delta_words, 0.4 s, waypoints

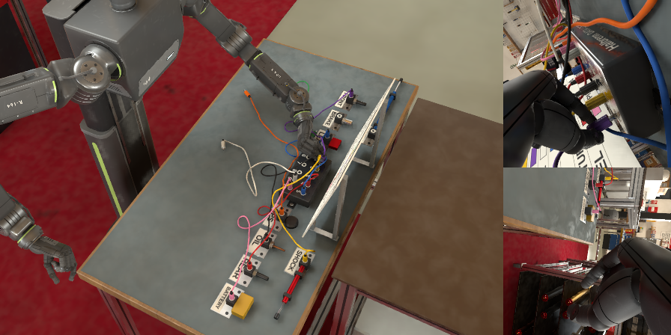R -505 1231 645, 14 71 -69, 98 0 19, 12, tips 13 22 105, 13 57 105, 6 36 62, -8 34 56, -18 33 50. L 177 1316 1097, 75 33 -58, 61 0 79, 1, tips 13 -30 105, 14 -49 107, 5 -37 54, -9 -36 49, -19 -35 44. Base. Camera 1381, -2 78 63, 100 3 0

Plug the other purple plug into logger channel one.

R right 0 open 1i500500500m500500500r500500499l500500500 L left 1 down 3 away 1 tipaway 0 close 1t501489497i501511497m500500500r500500500l500500500 B500500500
